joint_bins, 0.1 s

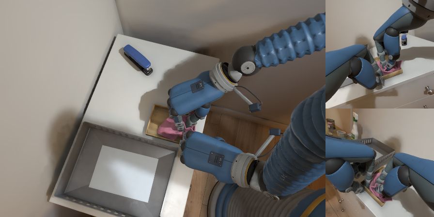R joints 98 -2 52 76 -31 -16 -28, 604 255 38, -20 17 -97, 39 92 8, 0, tips 27 62 198, 35 84 201, 11 72 101, -19 69 90. L joints 119 -10 14 135 45 68 26, 538 258 32, 32 -1 -95, -66 -72 -22, 0, tips 26 -61 198, 30 -87 200, 11 -72 101, -19 -69 90. Torso joints 305. Camera 469 417 817, 27 -15 -95, -49 -87 0

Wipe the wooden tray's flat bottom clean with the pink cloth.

125 126 131 119 129 122 125 0 128 128 128 128 128 128 128 128 128 128 128 128 128 128 128 128 128 128 128 0 128 128 128 128 127 128 128 129 130 128 129 130 128
